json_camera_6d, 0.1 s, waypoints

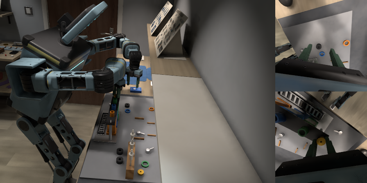R -135 21 1375, -8 88 47, -69 -39 61, 28. L -34 -48 1518, -9 88 46, 89 28 -37, 60. Base. Camera 831, 8 -88 -47
{"right": {"position": [-0.135, 0.021, 1.375], "rotation": [-0.720, 0.272, -0.638, -0.689, -0.387, 0.613], "gripper": 0.028}, "left": {"position": [-0.034, -0.048, 1.518], "rotation": [0.452, -0.380, 0.807, 0.888, 0.279, -0.366], "gripper": 0.060}, "base": [0.000, 0.000, 0.000]}

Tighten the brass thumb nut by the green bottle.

{"right": {"position": [-0.135, 0.020, 1.375], "rotation": [-0.827, 0.202, -0.525, -0.557, -0.427, 0.712], "gripper": 0.000}, "left": {"position": [-0.033, -0.047, 1.517], "rotation": [0.447, -0.376, 0.812, 0.890, 0.278, -0.362], "gripper": 0.060}, "base": [0.000, 0.000, 0.000]}
